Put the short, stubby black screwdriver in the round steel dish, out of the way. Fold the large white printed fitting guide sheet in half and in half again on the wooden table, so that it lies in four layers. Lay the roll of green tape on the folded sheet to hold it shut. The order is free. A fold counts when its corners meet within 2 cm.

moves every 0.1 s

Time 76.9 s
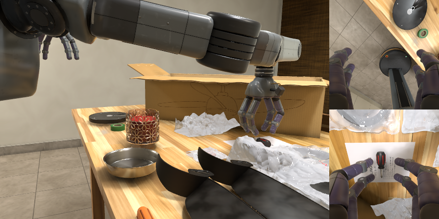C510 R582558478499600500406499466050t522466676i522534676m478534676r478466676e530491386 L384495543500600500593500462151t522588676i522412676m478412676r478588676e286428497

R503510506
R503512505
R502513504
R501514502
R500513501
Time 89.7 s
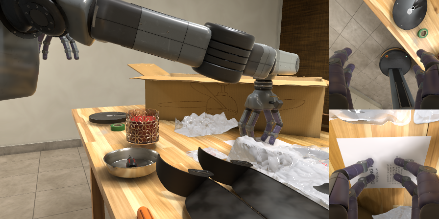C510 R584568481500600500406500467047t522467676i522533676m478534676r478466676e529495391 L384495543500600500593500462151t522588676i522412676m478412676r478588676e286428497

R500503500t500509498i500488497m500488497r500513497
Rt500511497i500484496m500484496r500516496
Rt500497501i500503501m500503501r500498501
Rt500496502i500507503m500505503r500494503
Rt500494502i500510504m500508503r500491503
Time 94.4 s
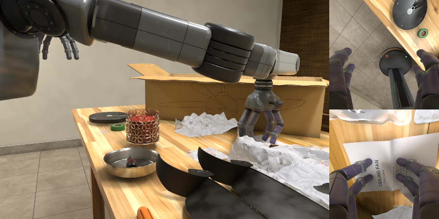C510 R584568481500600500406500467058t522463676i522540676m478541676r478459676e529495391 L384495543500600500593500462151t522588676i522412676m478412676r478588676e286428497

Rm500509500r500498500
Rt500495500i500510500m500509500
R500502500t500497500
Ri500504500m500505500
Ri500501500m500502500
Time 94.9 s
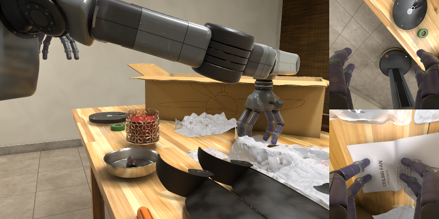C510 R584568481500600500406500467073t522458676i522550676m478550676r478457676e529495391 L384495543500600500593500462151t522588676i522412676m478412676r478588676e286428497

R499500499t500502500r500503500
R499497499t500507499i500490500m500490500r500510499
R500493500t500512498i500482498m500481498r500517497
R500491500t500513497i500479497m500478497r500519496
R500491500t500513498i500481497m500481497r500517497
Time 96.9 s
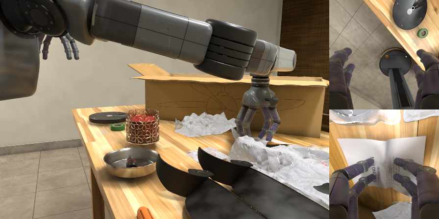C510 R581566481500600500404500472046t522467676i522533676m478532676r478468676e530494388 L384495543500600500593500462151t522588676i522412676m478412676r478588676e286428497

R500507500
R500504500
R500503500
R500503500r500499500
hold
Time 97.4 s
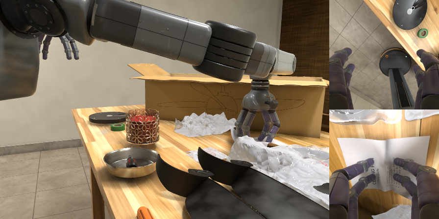C510 R581568481500600500404500473046t522468676i522532676m478532676r478468676e529495388 L384495543500600500593500462151t522588676i522412676m478412676r478588676e286428497

R500503500
Rr500501500
Rt500504499i500494499m500494499r500507499
Rt500509498i500488497m500488497r500513497
Rt500511497i500484496m500484496r500516496
Rt500510498i500487497m500486497r500513497
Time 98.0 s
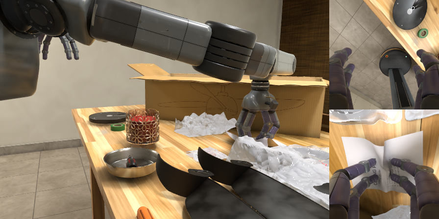C510 R581569481500600500404500472028t522475674i522522673m478523673r478478673e529495388 L384495543500600500593500462151t522588676i522412676m478412676r478588676e286428497

Rt500505499i500494499m500493499r500506499
Rt500502501i500500501m500498501r500500501
Ri500503502m500501501r500497502
R500501500t500499501i500504502m500502501r500497502
Rt500499501i500504502m500502501r500497502
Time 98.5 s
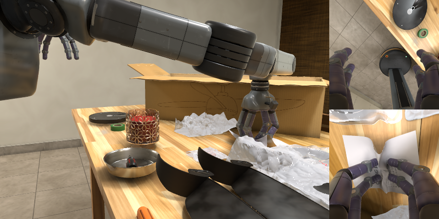C510 R581569481500600500404500472019t522479674i522518673m478519674r478482674e529495388 L384495543500600500593500462151t522588676i522412676m478412676r478588676e286428497

Rm500502501r500497501
Rt500498501i500503502m500502501r500497501
hold
Ri500503501r500498501
Ri500503501m500501501r500498501
hold
Rm500502501
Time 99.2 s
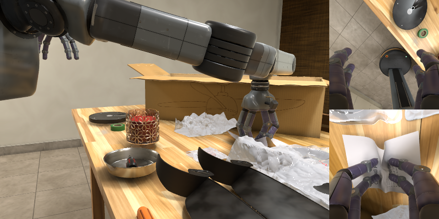C510 R581569481500600501404500472024t523477675i522520675m478521675r478479675e529495388 L384495543500600500593500462151t522588676i522412676m478412676r478588676e286428497

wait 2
Rt500499501i500503501r500498501
Rt500497501i500504501m500504501r500496501
Rt500496501i500506501m500505501r500495501
Rm500505501r500495501
Rt499496501i500505501m500505501r500495500
Rt499499501i500503501m500503501r500497500
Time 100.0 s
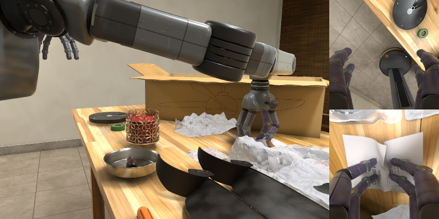C510 R581568481500600501404500472032t522474676i522525675m478525676r478474676e529495388 L384495543500600500593500462151t522588676i522412676m478412676r478588676e286428497

hold
hold
R500501500t500505500i500496500m500496500r500505500
R500499500
R500496500t500506500m500495500
R500493500t500506500i500496500m500495500r500505500
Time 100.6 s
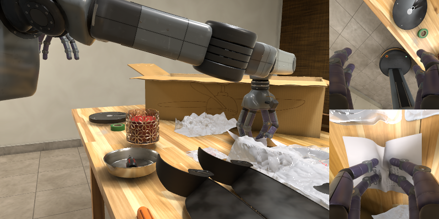C510 R581568481500600500404500472024t522479676i522522676m478522676r478478676e529494388 L384495543500600500593500462151t522588676i522412676m478412676r478588676e286428497

R498489499t500505500i500496500m500495500r500505500
R497487497t500506499i500496500m500495500r500505500
R495486496499498500500t500506500i500496500m500495500r500505500
R493485496500494500500i500496500m500495500r500505500
R493483495500494500500t500504500i500496500m500495500r500505500
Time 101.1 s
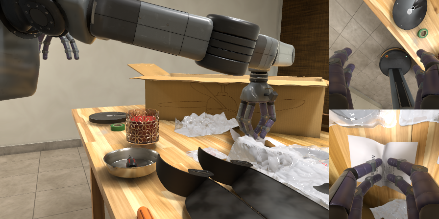C510 R579561480501600500405501468009t522488676i522517676m478515676r478485676e530491385 L384495543500600500593500462151t522588676i522412676m478412676r478588676e286428497

R493483494t500505500i500496500m500495500r500505500
R493483495t500505500i500496500m500495500r500505500
R493483495500500501500i500496500m500495500r500505500
R493483494i500496500m500495500r500505500
R493484495i500496500r500504500
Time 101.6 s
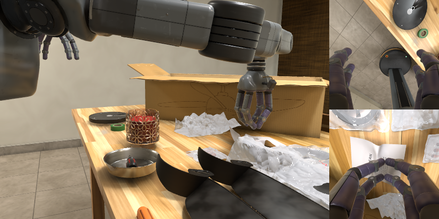C510 R575551477500600500406500466000t522494676i522511676m478508676r478491676e530486380 L384495543500600500593500462151t522588676i522412676m478412676r478588676e286428497

R494485495i500495500
R494487496i500495500
R495489497t500509496i500489495m500487494r500513494
R496492498t500504498i500497498m500494497r500506497
R498495498
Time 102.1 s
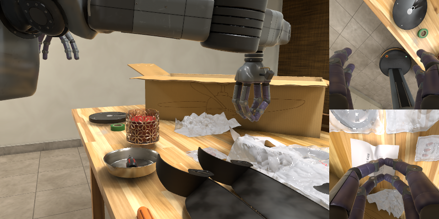C510 R572545474500600500406500466000t522494676i522509676m478507676r478492676e530482377 L384495543500600500593500462151t522588676i522412676m478412676r478588676e286428497

Ri500496499m500494498r500506498
R500499500i500496498
hold
Rm500494497r500506497
R503504502500502500500t500500499i500499499m500498498r500502498
R508511506500504500500t500490500i500508500m500508499r500492499
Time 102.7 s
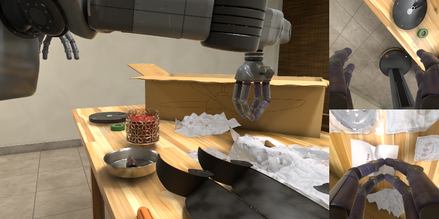C510 R572545475500600500406500467000t522494676i522510676m478508676r478492676e531482377 L384495543500600500593500462151t522588676i522412676m478412676r478588676e286428497

R510516509500506500500t500480500i500516500m500519499r500482499
R511518510500507500500t500480500i500518500m500521500r500480500
R511517509500506500500
R510517508500506499500i500506500m500507500
R509517507500505499500m500502500
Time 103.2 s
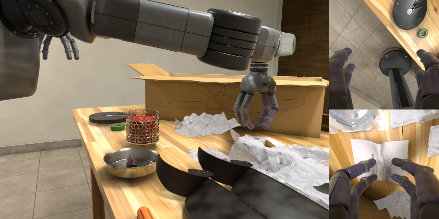C510 R578554479499600500402499479037t522472676i522528676m478529676r478472676e530490385 L384495543500600500593500462151t522588676i522412676m478412676r478588676e286428497

R507517506500504499500
R505518505500503499500m500499500r500501500
R503518503r500501500
R501517502
R501517501
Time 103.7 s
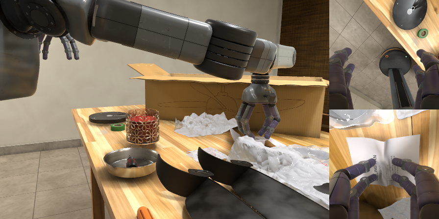C510 R581564482500600500401500483037t522472676i522528676m478528676r478472676e530494389 L384495543500600500593500462151t522588676i522412676m478412676r478588676e286428497

R500515500
R499511500
R500506500
hold
hold
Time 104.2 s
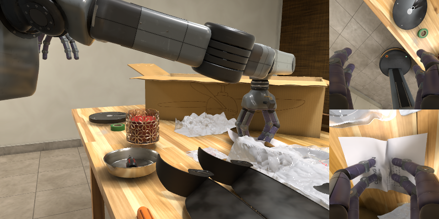C510 R581568482500600500401500483037t522472676i522528675m478528676r478472676e529495390 L384495543500600500593500462151t522588676i522412676m478412676r478588676e286428497

R500503500
Rt500505499i500493498m500493498r500508498
Rt500510497i500486496m500486496r500515496
Rt500512496i500482494m500482494r500518494
Ri500487497m500486496r500513496
Rt500504500i500496500m500495499r500504500
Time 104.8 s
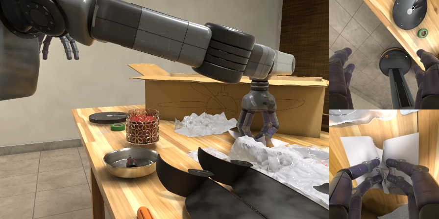C510 R581569482500600500401500483011t522482672i522512671m478515672r478486672e529495390 L384495543500600500593500462151t522588676i522412676m478412676r478588676e286428497

Rt500500501i500502502m500500501r500500501
Rt500499502i500505503m500501502r500498502
Rm500502502r500497502
Ri500505503r500496502
Rt500499501m500501501
Ri500504502m500501501
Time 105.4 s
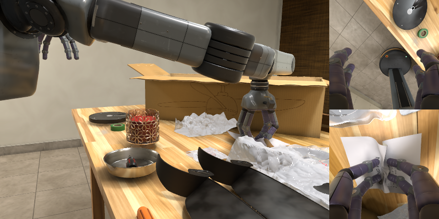C510 R581569482500600500401500483015t522481674i522516674m478517675r478483675e529495390 L384495543500600500593500462151t522588676i522412676m478412676r478588676e286428497

Rt500499501m500501501
Rr500499501
Rt500499501i500504502m500502501r500498501
Rt500497501i500506502m500504501r500496501
Rt500496501i500507502m500506501r500495501
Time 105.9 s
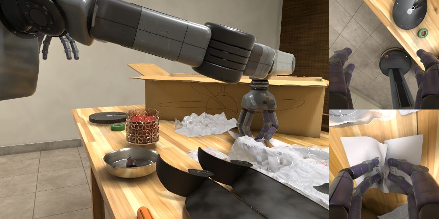C510 R581568482500600500401500483019t522480676i522518675m478518675r478481675e529495390 L384495543500600500593500462151t522588676i522412676m478412676r478588676e286428497

Rt500496500i500507501m500506500r500495500
Rt500496500i500507501m500506500r500496500
Ri500506501m500505501r500497500
Rt500497500i500506501m500504501
Rt500499501i500503501m500502501r500500501
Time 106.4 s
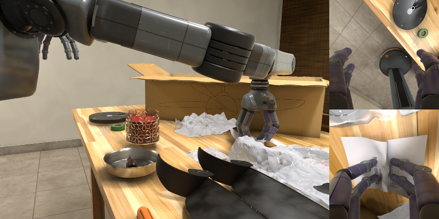C510 R581568482500600500401500483029t522475675i522524675m478524675r478476676e529495390 L384495543500600500593500462151t522588676i522412676m478412676r478588676e286428497

Rt500503499i500496499m500496499r500505499
R499502500t500511497i500485496m500486496r500515495
Rt500517494i500475491m500476491r500525490
Rt500515495m500479492
Rt500510497i500487495m500486495r500513495
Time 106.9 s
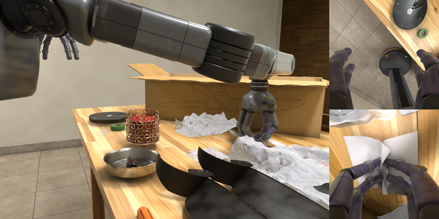C510 R581569482500600500401500483004t522486672i522509671m478512672r478488672e529495390 L384495543500600500593500462151t522588676i522412676m478412676r478588676e286428497

Rt500505499i500494499m500491498r500509498
R500500500t500503500i500496500m500494499r500507499
Ri500497500r500505499
Rt500506499i500494499m500491497r500508498
R501500500t500505499m500492497
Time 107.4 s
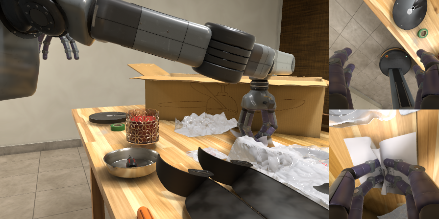C510 R581569482500600500401500483001t522488673i522508672m478510673r478490672e529495390 L384495543500600500593500462151t522588676i522412676m478412676r478588676e286428497

Rt500509497i500489496m500487495r500513495
R500500500t500516493i500480490m500477489r500522490
Rt500517492i500479489m500476488r500523489
R500499500i500479489
R500499500i500478489
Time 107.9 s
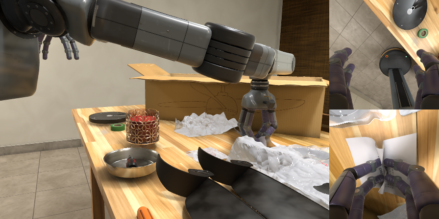C510 R581568482500600500401500483000t522489674i522508672m478510673r478492673e529495390 L384495543500600500593500462151t522588676i522412676m478412676r478588676e286428497

R500498500
R500497500t500516492r500523488
R500497500
R500496500
R499494500
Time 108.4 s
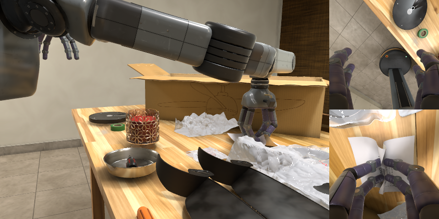C510 R581567482500600500401500483000t522489674i522507672m478510673r478492673e529495390 L384495543500600500593500462151t522588676i522412676m478412676r478588676e286428497

R499492499
R497489498
R495487496
R494486494500498500500
R493485494500496501500
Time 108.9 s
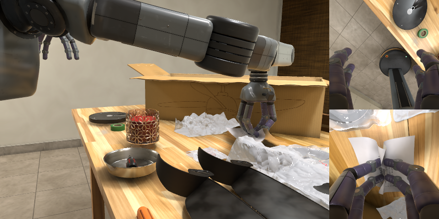C510 R579561480501600500402501482000t522489674i522507672m478510673r478492673e530492386 L384495543500600500593500462151t522588676i522412676m478412676r478588676e286428497

R493483494500495501500
R493482493500495500500
R493482493500496500500
R492482494500496500500
R492483494500495501500
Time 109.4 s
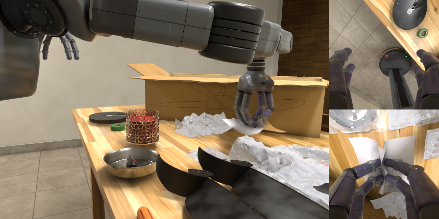C510 R575551477501600500404501473000t522489674i522507672m478510673r478492673e530486380 L384495543500600500593500462151t522588676i522412676m478412676r478588676e286428497

R494485494500495501500m500476488
R495488495500496501500
R496490496499496500500
R496493498
R498495499
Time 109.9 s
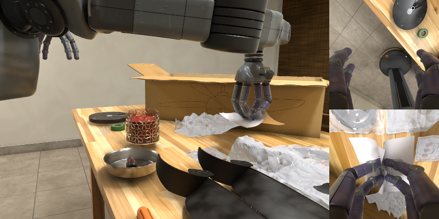C510 R572545474500600500406500466000t522489674i522507672m478510674r478491673e531482377 L384495543500600500593500462151t522588676i522412676m478412676r478588676e286428497

hold
R500499499
hold
hold
R499500502502503503500
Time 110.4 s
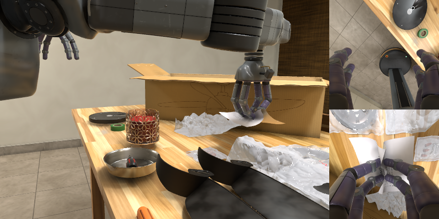C510 R572544474500600500406500466000t522489674i522507672m478510674r478491673e530482377 L384495543500600500593500462151t522588676i522412676m478412676r478588676e286428497

R498500504503507506500
R498501505504510508500
R498501506505511510500
R498502506505512511500
R497502506505513511500
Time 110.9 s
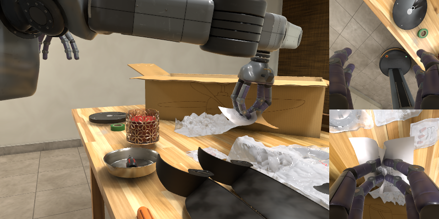C510 R570544477485598509402486484000t522489674i522507672m478510674r478492673e530484378 L384495543500600500593500462151t522588676i522412676m478412676r478588676e286428497

R497502506506513511500
R497501505506513512500
R497501505506513512500
R496502506506512511500
R496502506505512511500
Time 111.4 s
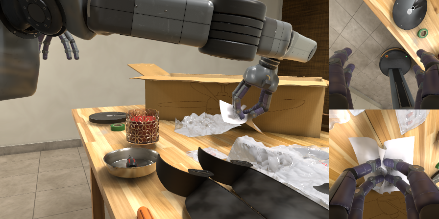C510 R568545481468591525406466505000t522489674i522507672m478510674r478492673e530485377 L384495543500600500593500462151t522588676i522412676m478412676r478588676e286428497

R496502506505513511500
R496502506506513511500
R497502505506513511500
R497502506506513511500
R496502506506512511500
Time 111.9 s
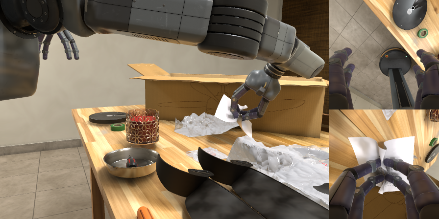C510 R566546485458580543419445523000t522489674i522507672m478510674r478492673e529484372 L384495543500600500593500462151t522588676i522412676m478412676r478588676e286428497

R495502506506512512500
R496502506506513512500
R496502505506513511500
R495502506506513511500
R495501507506513511500
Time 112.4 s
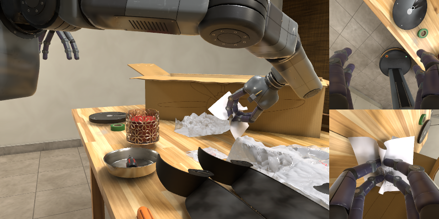C510 R563546489455564562441427533000t522489674i522507672m478510674r478492673e529477367 L384495543500600500593500462151t522588676i522412676m478412676r478588676e286428497

R495502507505513511500
R496503506505513511500
R496503505506513511500
R496503506506513511500
R495503506506513511500
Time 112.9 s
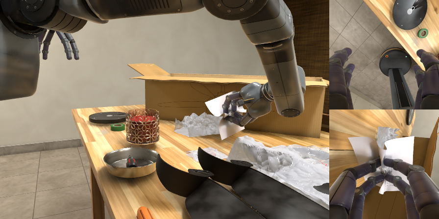C510 R560547493460548578467413537000t522489674i522507672m478510674r478492673e529465367 L384495543500600500593500462151t522588676i522412676m478412676r478588676e286428497

R495502506506512511500
R496502504505511510500
R499507497503509507500
R503512490501506503500
R505514485
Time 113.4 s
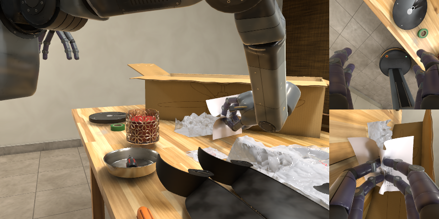C510 R560550493468537587487407535000t522489674i522507672m478510674r478492673e528463366 L384495543500600500593500462151t522588676i522412676m478412676r478588676e286428497

R506514483498500500500
R506513482495500498500
R506511482492500497500
R504508485492500497500
R504505489493500498500
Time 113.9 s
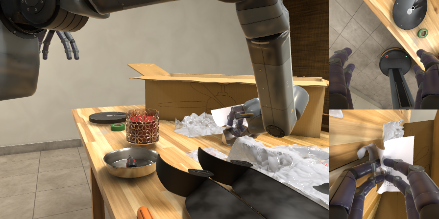C510 R563557483470546583484411544000t522489674i522507672m478510674r478492673e527458366 L384495543500600500593500462151t522588676i522412676m478412676r478588676e286428497

R502502494496500499500
hold
hold
R500500500
R501499500
R503494500
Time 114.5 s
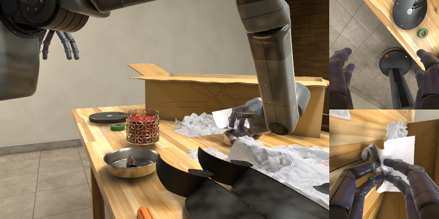C510 R564557482471549582483413547000t522489674i522507672m478510674r478492673e527457366 L384495543500600500593500462151t522588676i522412676m478412676r478588676e286428497

R506488499
R507483499
R506481498
R504481498
R504483498
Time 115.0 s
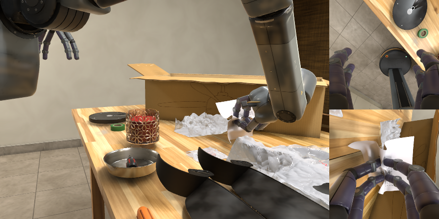C510 R567548481471550582483413547000t522489674i522507672m478510674r478492673e526451366 L384495543500600500593500462151t522588676i522412676m478412676r478588676e286428497

R502490498
hold
hold
hold
R491492497 L506493494499500497500t500496500i500504500m500504500r500496500
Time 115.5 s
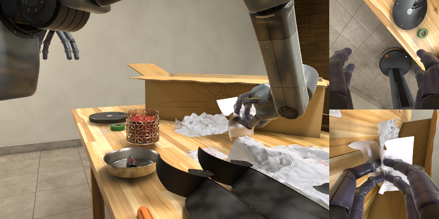C510 R567546480471549582483413547000t522489674i522507672m478510674r478492673e526449366 L384495543500600500593499462151t522587676i522413676m478412676r478588676e286428497

R480484493 L512485487497500494500t500488500i500512500m500512500r500488500
R471475490 L513481484497500492500t500488500i500512500m500512500r500488500
R465471488500499500500 L514481484497500491500t500498501i500504501m500504501r500496501
R462470491500497501500 L515482484496500492500t500491502i500515503m500515503r500485503
R461471495502495502500 L516482485496500492500t500501500i500502500m500502500r500498500
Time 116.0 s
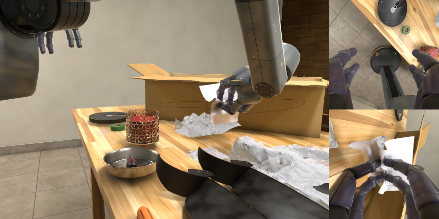C510 R549532475469549581483413546000t522489674i522507672m478510674r478492673e516431361 L393485534515599494591484463126t522574678i522429678m478429678r478571678e284429496

R461472500503493503500e484477496 L516482485496500492500t500500499e497498496
R460472503504491505500e488482499 L516482484496500491500t500503499i500497499m500497499r500502499e497498496
R459471506505490505500 L516482484496500491500t500489501i500515501m500515501r500485501
R459472508505490505500 L516482484497500492500t500498499i500498499m500498499r500502499
R459473508505489505500 L518484484497500493500
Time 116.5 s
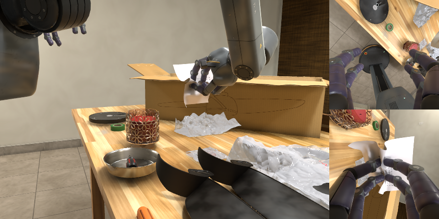C510 R526516478453540579483408536000t522489674i522507672m478510674r478492673e509421359 L403475525530595488588468464119t522571677i522433677m478433677r478567677e283428494

R460474508505489505500 L520486484497500493500
R459475509505489505500 L521488485497500494500
R458476510505489505500 L521490487498501496500e509491501
R458477512505490505500 L522493488498501497500e511489501
R457480513505490505500 L522495488499500497500e512490502
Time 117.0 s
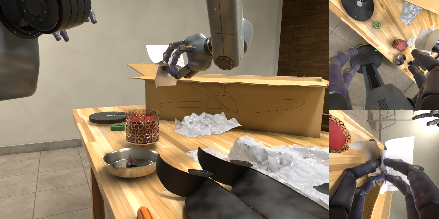C510 R502502483435528571485404525000t522489674i522507672m478510674r478492673e507420357 L415469517537591484584459465130t522574676i522426676m478426676r478574676e288424495

R456483514505490505500 L522497489
R455486515505490505500e512512506 L523498490499500498500
R455489517505489505500e516516509 L521499491499500499500
R456491519505490505500 L518500493
R455492519505490505500 L510501496
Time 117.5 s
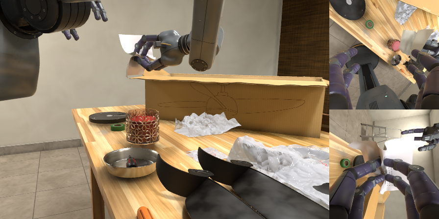C510 R477495492420515558491401513000t522489674i522507672m478510674r478492673e515428361 L426468512538591484584458465130t522574676i522426676m478426676r478574676e296419497

R456494519505490504500 L503500498
R460495518505492504500
R464496516504493504500
R469497514503494503500
R478497510502496502500
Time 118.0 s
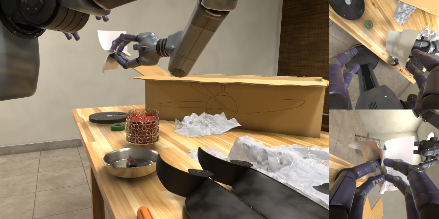C510 R456492500411505546496400505000t522489674i522507672m478510674r478492673e527450369 L427468512539591484584458465130t522574676i522426676m478426676r478574676e296418497

R485498507502497501500
R487498506502498501500
R487499507501498502500
R486499507501497502500e503490519
R485499507501497501500e501482524
